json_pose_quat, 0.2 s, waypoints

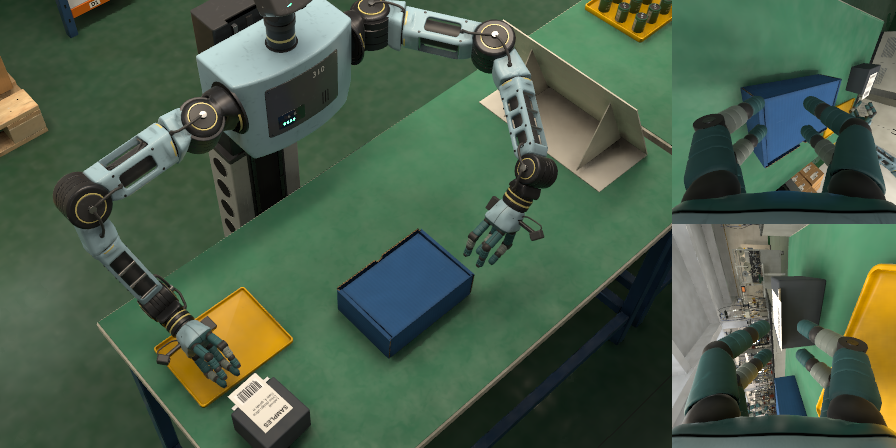R 391 -447 879, 98 9 -18, -18 -2 -98, 27, tips 19 -22 131, 19 22 131, -19 22 131, -19 -22 131. L 562 120 954, 0 -61 -79, 1 -79 61, 39, tips 18 28 131, 19 -28 131, -19 -28 132, -19 28 131. Base. Camera 1193 -817 2500, -46 39 -80, 65 76 -1
{"right": {"position": [0.391, -0.447, 0.879], "rotation": [0.472, -0.571, 0.516, -0.430], "gripper": 0.027, "thumb": [0.019, -0.022, 0.131], "index": [0.019, 0.022, 0.131], "middle": [-0.019, 0.022, 0.131], "ring": [-0.019, -0.022, 0.131]}, "left": {"position": [0.562, 0.120, 0.954], "rotation": [0.324, 0.946, 0.006, -0.001], "gripper": 0.039, "thumb": [0.018, 0.028, 0.131], "index": [0.019, -0.028, 0.131], "middle": [-0.019, -0.028, 0.132], "ring": [-0.019, 0.028, 0.131]}, "base": [0.000, 0.000, 0.000]}

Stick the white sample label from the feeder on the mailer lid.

{"right": {"position": [0.407, -0.444, 0.877], "rotation": [0.470, -0.571, 0.517, -0.431]}, "left": {"rotation": [0.325, 0.946, 0.006, -0.002]}}
